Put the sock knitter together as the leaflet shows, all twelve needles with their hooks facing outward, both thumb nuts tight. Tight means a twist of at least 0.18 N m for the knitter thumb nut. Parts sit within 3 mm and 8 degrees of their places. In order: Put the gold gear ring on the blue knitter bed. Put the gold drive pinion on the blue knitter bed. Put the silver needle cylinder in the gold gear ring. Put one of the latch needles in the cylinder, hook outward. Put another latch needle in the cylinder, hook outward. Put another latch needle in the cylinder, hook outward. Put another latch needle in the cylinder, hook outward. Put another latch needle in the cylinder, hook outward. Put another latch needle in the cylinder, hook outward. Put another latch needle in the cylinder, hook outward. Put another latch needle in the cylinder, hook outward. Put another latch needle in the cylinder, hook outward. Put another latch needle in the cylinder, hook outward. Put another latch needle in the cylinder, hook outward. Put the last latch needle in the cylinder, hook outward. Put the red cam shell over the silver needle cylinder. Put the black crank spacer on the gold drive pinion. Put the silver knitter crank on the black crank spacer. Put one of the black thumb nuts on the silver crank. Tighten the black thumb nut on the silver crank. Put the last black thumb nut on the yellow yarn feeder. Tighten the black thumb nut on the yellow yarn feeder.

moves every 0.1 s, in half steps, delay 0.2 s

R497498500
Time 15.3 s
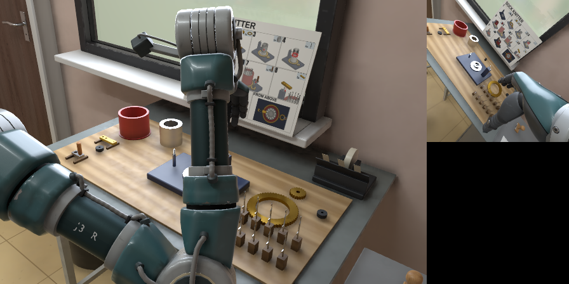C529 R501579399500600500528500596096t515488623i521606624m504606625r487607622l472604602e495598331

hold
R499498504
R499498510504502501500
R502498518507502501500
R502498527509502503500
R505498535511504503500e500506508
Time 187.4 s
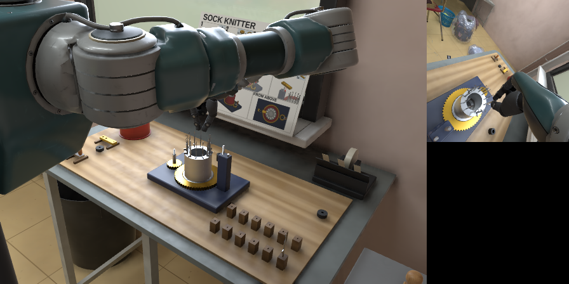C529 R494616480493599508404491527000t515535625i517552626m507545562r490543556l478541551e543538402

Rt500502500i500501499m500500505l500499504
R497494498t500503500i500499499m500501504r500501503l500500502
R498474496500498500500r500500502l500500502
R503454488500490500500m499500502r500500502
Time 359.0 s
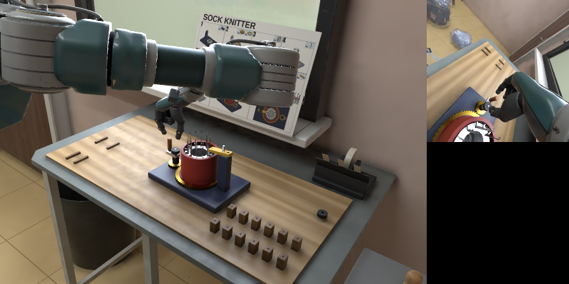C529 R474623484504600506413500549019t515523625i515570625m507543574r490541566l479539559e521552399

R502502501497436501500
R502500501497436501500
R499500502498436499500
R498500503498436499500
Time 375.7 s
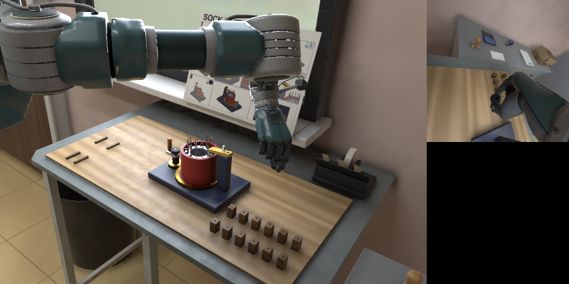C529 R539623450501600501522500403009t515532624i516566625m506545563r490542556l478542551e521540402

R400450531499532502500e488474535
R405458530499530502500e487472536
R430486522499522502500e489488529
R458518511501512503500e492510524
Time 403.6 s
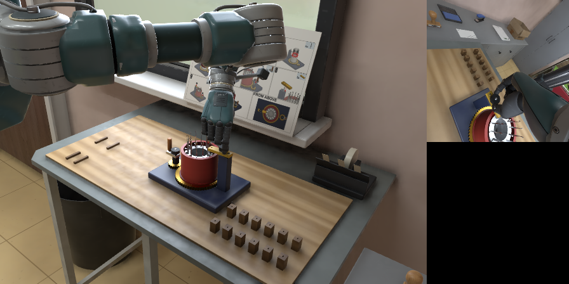C529 R509620460500600500490500401008t511532624i519564625m506545569r490541562l478541556e517539413

Rt501496500i498505500
Rt500496500i500505500
Rt494498500i505503500
Rt488502500i512498500
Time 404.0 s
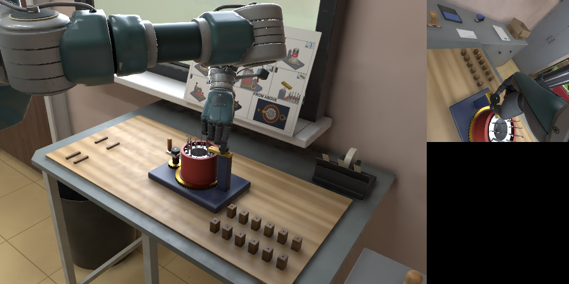C529 R509620461500600500490500401012t516529624i515567625m506545569r490541562l478541556e517539413

Rt484506500i514494500
Rt488508499i511492499
Rt497510499i503491499
Rt506512499i496488498
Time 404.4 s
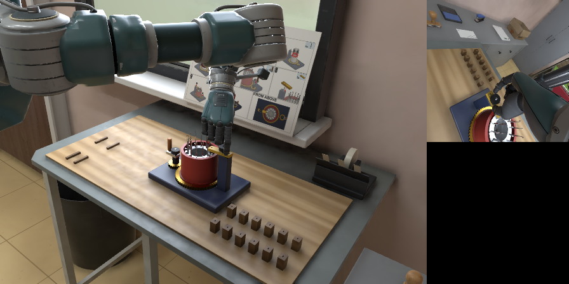C529 R509620460500600500490500401012t505529625i526567625m506545569r490541562l478541556e517539413

Rt511514498i493487496
Rt512508499i494490497
Ri495491497
Rt512508498i494491496
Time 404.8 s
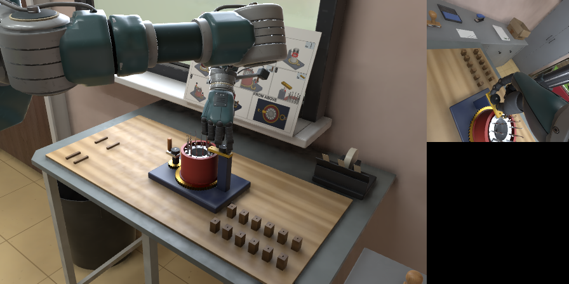C529 R509620460500600500490500401000t502537624i529559625m506545569r490541562l478541556e517539413

Rt513509497i494491496
Ri493490495
Rt513511496i494489496
Rt512513495i494488495
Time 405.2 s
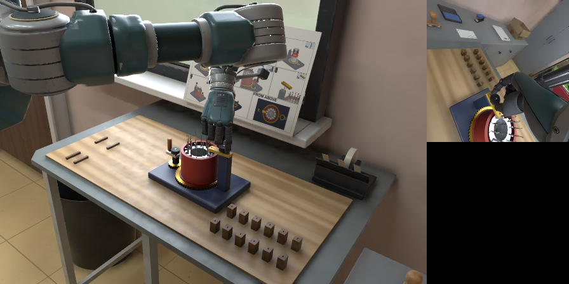C529 R509620460500600500490500401004t505535624i525562625m506545569r490541562l478541556e517539413

Rt512514495i496487496
Ri498487496
Rt504500499i498501500
Rt502497500i499504500
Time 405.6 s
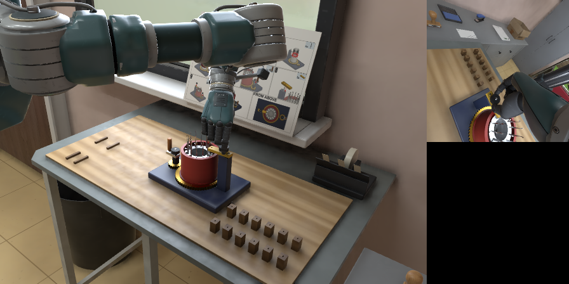C529 R509620460500600500490500401009t511531624i518564625m506545569r490541562l478541556e517539413

Rt501496500i499505500
Rt497498500i503503500
Rt490501500i509500500
Rt485505500i514496500
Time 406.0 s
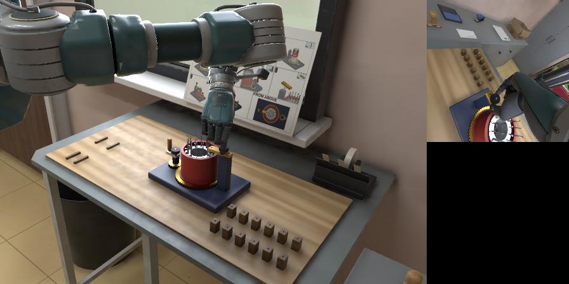C529 R509620460500600500490500401014t516528624i515568625m506545569r490541562l478541556e517539413

Rt486508500i514493500
Rt493509499i507492499
Rt503511499i499489498
Rt510514498i493487496
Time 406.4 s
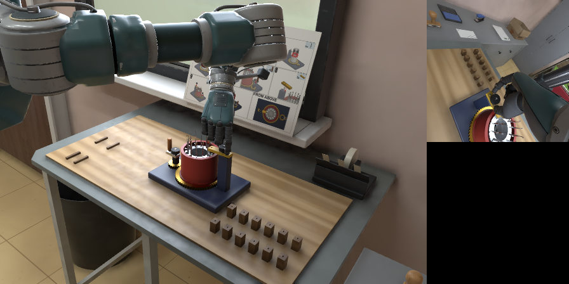C529 R509620460500600500490500401010t502531625i528566625m506545569r490541562l478541556e517539413

Rt513509499
Ri494490497
Rt512508499
Rt512509498i494490496
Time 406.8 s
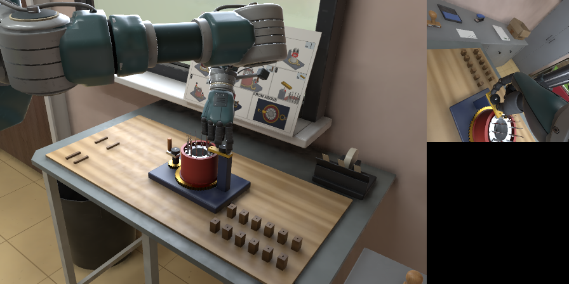C529 R509620460500600500490500401001t502537624i528560625m506545569r490541562l478541556e517539413

Rt512510497i493489496
Rt513510496i493489495
Rt513512495i494488495
Rt513513495i496487495
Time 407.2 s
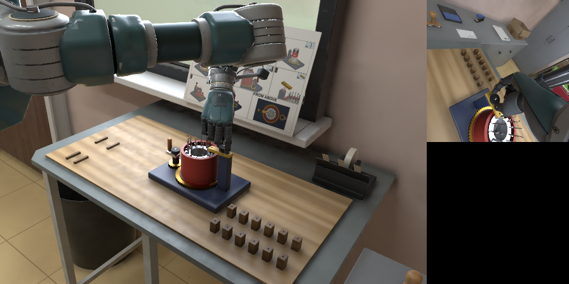C529 R509620460500600500490500401004t505535624i524563625m506545569r490541562l478541556e517539413

Ri497487496
Rt506500500i497500500
Rt503498500i498503500
Rt502496500i499505500
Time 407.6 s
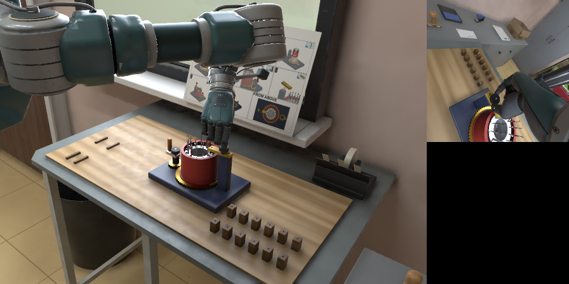C529 R509620460500600500490500401009t514531624i517565625m506545569r490541562l478541556e517539413

Rt499497499i501504499
Rt493499500i507502500
Rt486503500i513497500
Rt484507500i514493500
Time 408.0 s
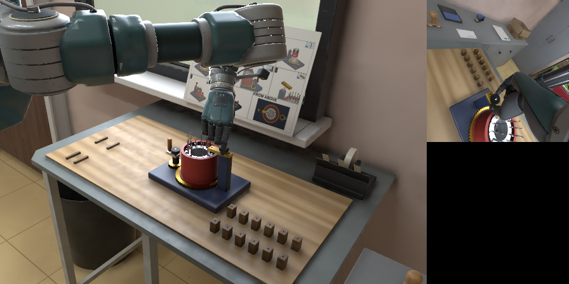C529 R509620460500600500490500401015t517527624i515569625m506545569r490541562l478541556e517539413

Rt490509500i510492500
Rt499510499i501490499
Rt508513498i495488497
Rt511513498i492486496
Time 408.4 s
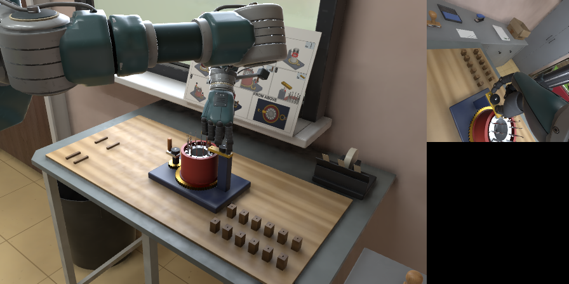C529 R509620460500600500490500401007t500532624i530564625m506545569r490541562l478541556e517539413

Rt511508499i494491497
Rt512507499
Rt512508498i495491496
Rt512509497i494490496
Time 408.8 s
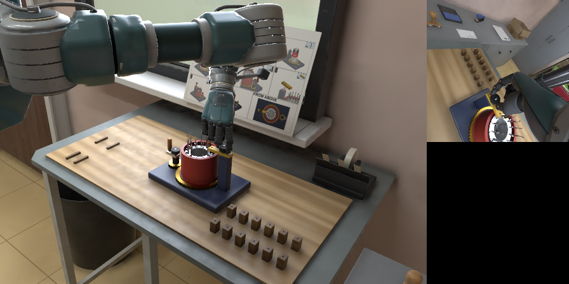C529 R509620460500600500490500401000t502537624i527560625m506545569r490541562l478541556e517539413

Rt512510496i493490495
Rt513512496
Rt512513495i495488495
Rt511515495i497487496
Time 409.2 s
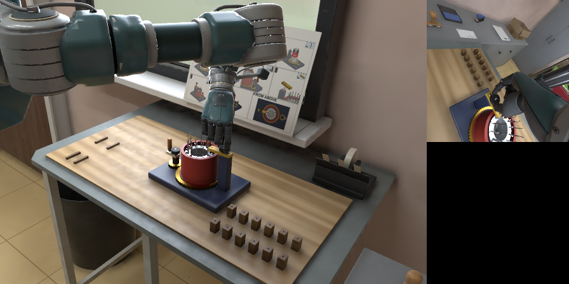C529 R509620460500600500490500401006t507533624i523563625m506545569r490541562l478541556e517539413

Ri498487496
Rt504499499i498502500
Rt502496499i498505500
Ri499505500
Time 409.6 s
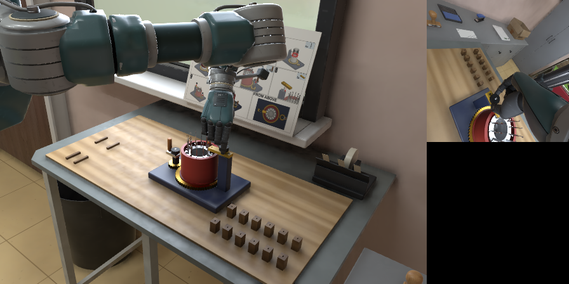C529 R509620461500600500490500401009t515531625i516565625m506545569r490541562l478541556e517539413

Rt496498500i504503500
Rt489501500i511499500
R496500500t484506500i515495500
Rt486508500i513493500
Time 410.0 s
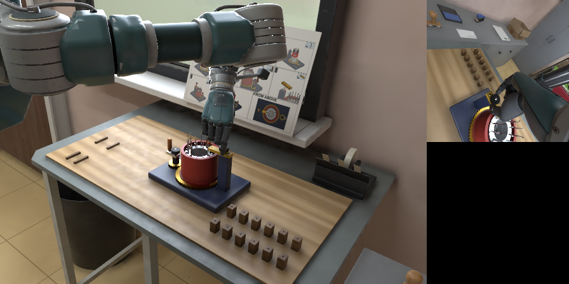C529 R509620460500600500490500401015t516527624i516569625m506545569r490541562l478541556e517539413

Rt495509500i505492499
Rt505512499i497489498
Rt510514498i492486496
Rt512509499i493490497
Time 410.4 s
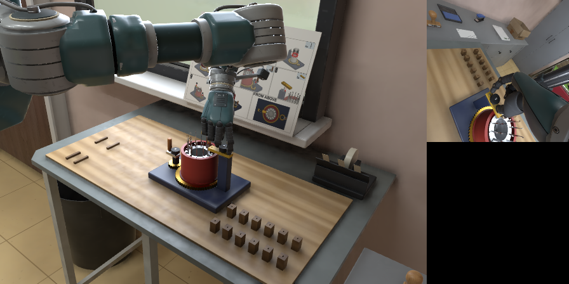C529 R509620460500600500490500401005t499534624i532563625m506545569r490541562l478541556e517539413

hold
Rt512508498
Rt512509497i494490496
Rt513510497i494490496
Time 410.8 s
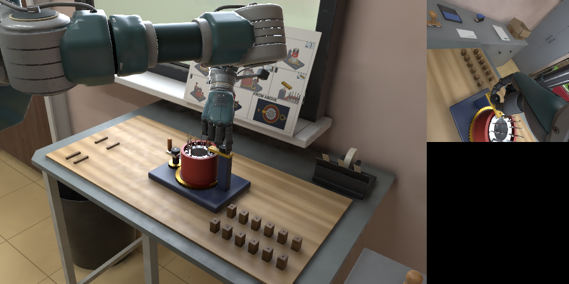C529 R509620460500600500490500401002t503536624i527560625m506545569r490541562l478541556e517539413

Rt513511496i493490496
Rt513513496i494489496
Rt512514495i495488496
hold
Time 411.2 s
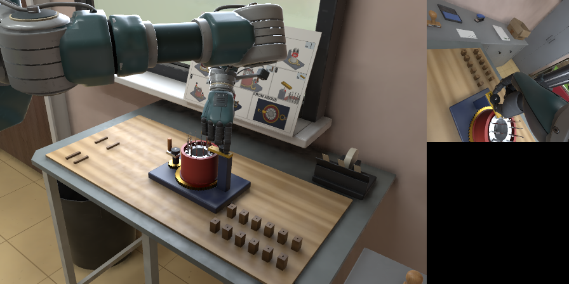C529 R509620460500600500490500401007t507532624i522563625m506545569r490541562l478541556e517539413

Rt504500499i497501500
Rt503498500i499504500
Rt502496500i499505500
Rt499497500i502504500
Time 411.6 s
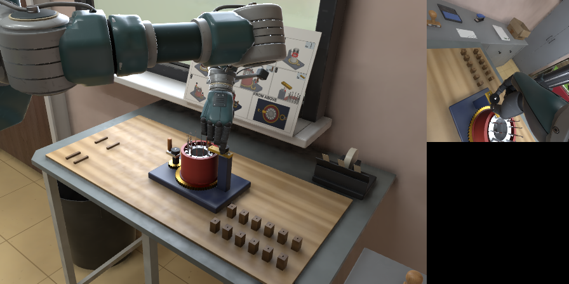C529 R509620461500600500490500401010t515530624i515565625m506545569r490541562l478541556e517539413

Rt492500500i508501500
Rt485504500i513496500
Rt485508500i514493500
Rt491509499i508492499
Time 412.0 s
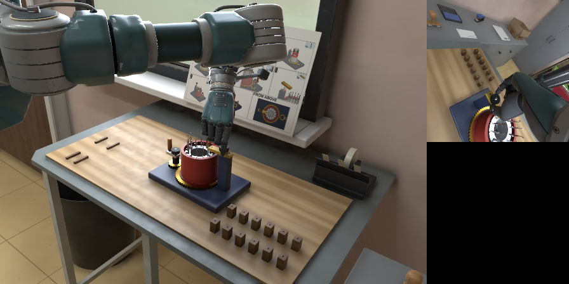C529 R509620460500600500490500401016t514527624i518570625m506545569r490541562l478541556e517539413

Rt501511499i500490498
Rt509513498i494487497
Rt511513498i493487496
Rt512508499i494490497
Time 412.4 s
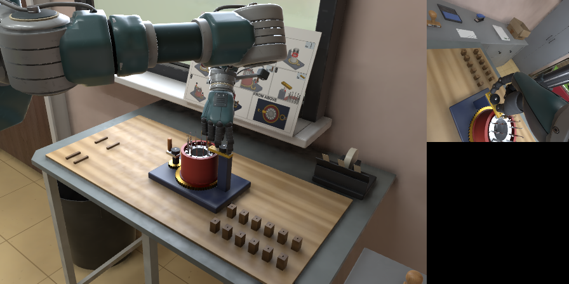C529 R509620460500600500489500401002t500536624i530561625m506545569r490541562l478541556e517539413

hold
Rt512508498i494490496
Rt513509497i494490496
Rt513510496i493489495
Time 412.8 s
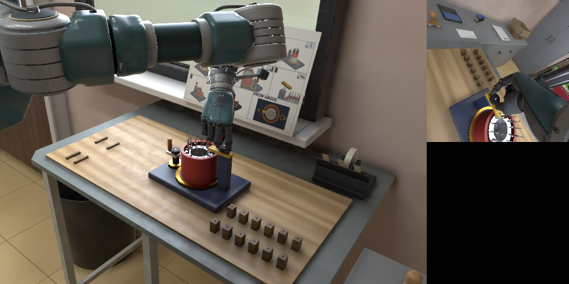C529 R509620460500600500490500401001t503537624i527561625m506545569r490541562l478541556e517539413

Rt513511495i494488495
Rt513512495i495487495
Rt511514495i497487496
hold
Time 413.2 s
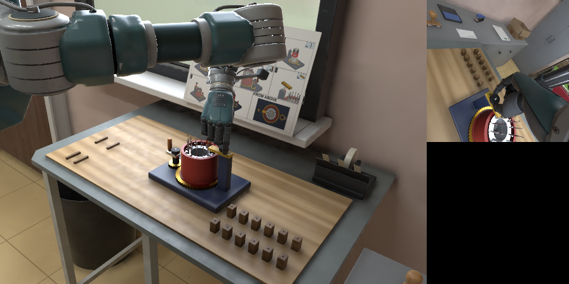C529 R509620460500600500490500401007t509533624i520564625m506545569r490541562l478541556e517539413

Rt504498500i498503500
Rt503495500i499505500
Rt502495500i500505500
Rt495498500i505503500
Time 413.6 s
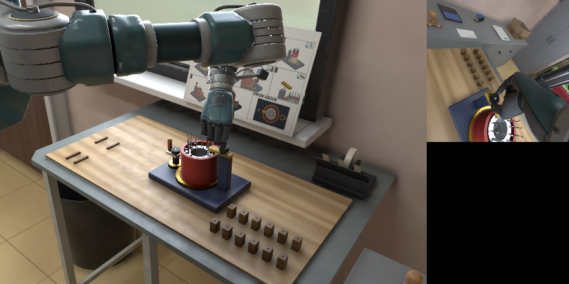C529 R509620461500600500490500401009t514531624i515565625m506545569r490541562l478541556e517539413

Rt488502500i512498500
Rt484507500i515494500
Rt488509500i511492500
Rt497510499i503491499
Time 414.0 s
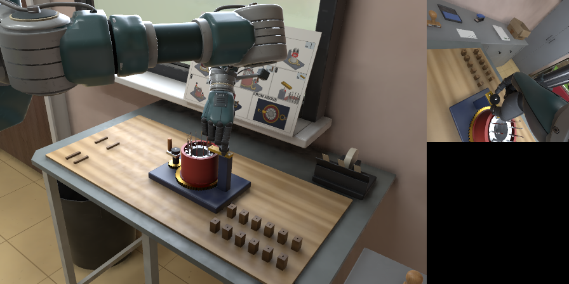C529 R509620460500600500489500401015t511527624i520569625m506545569r490541562l478541556e517539413

Rt507512498i496488497
Rt511513498i493486496
Rt512508500i494490497
Rt511507500i494490497
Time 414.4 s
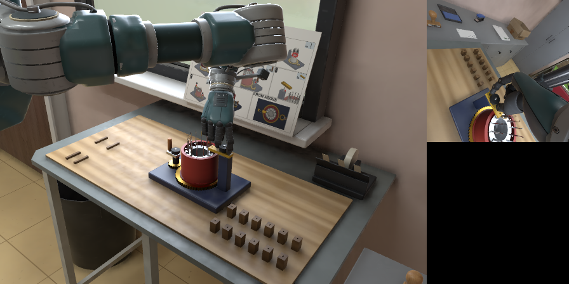C529 R509620460500600500490500401000t502538624i530560625m506545569r490541562l478541556e517539413

Rt511507498
Rt511509498i494490496
Rt511509497
Ri494489495
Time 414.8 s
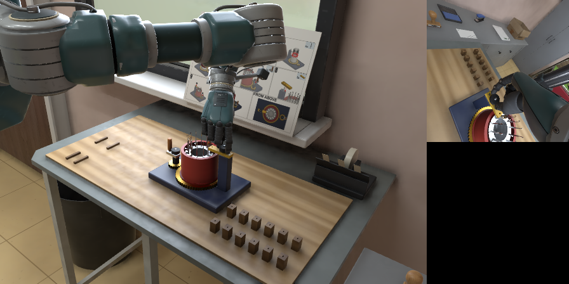C529 R509620460500600500490500401002t505536625i527561626m506545569r490541562l478541556e517539413

Rt511511496i495489495
Ri495488495
Rt510513496
Rt502499500i499501500
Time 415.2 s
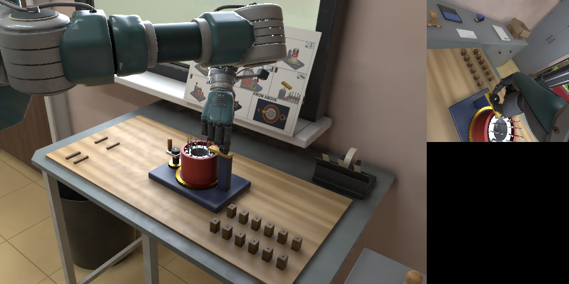C529 R509620460500600500490500401006t508533625i523563625m506545569r490541562l478541556e517539413

Rt500496500i501504500
Rt499496499i502505500
Rt496498500i503503500
Rt493501500i507499500
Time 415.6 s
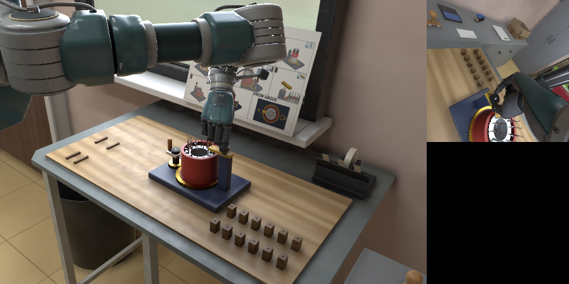C529 R509620461500600500490500401010t510530625i520566625m506545569r490541562l478541556e517539413

Rt490505500i509495500
Rt491507500i508494500
Rt497508499i503493499
Rt505510499i497490498
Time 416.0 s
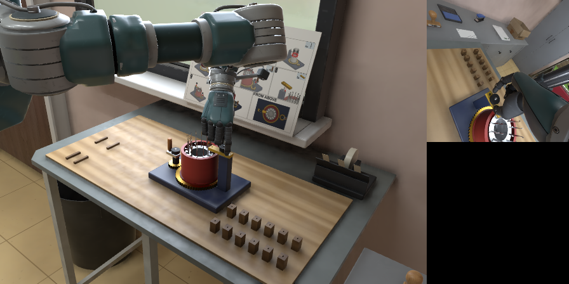C529 R509620460500600500490500401012t504529624i527567625m506545569r490541562l478541556e517539413

Rt511513498i493487496
Rt512508499i493489497
hold
Ri495490497
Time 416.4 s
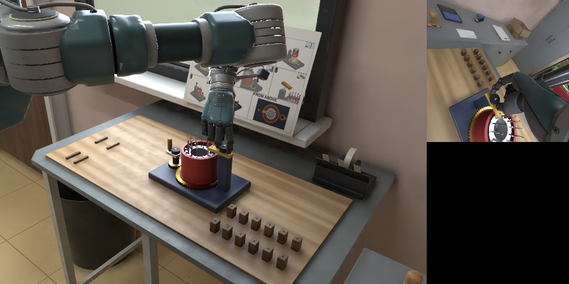C529 R509620460500600500490500401000t502538624i529560625m506545569r490541562l478541556e517539413

Rt510508499
hold
hold
Rt509509498
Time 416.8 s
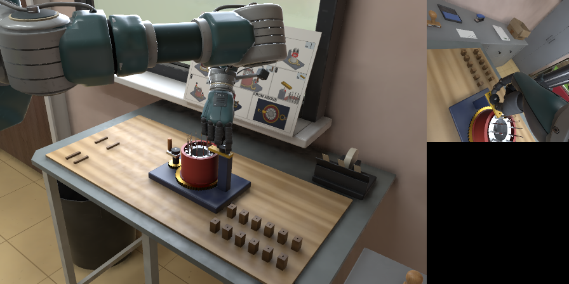C529 R509620460500600500490500401002t505536624i527561625m506545569r490541562l478541556e517539413

Ri496489496
hold
Rt507512497i496487495
Rt503508498i497492497
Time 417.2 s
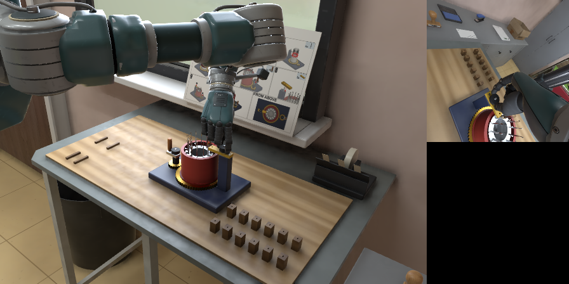C529 R509620460500600500490500401003t505536624i527562625m506545569r490541562l478541556e517539413

Rt498501499i501499499
Rt496497500i503503500
Rt498495500i501504500
Rt504494500i496506500
Rt510494500i490506500
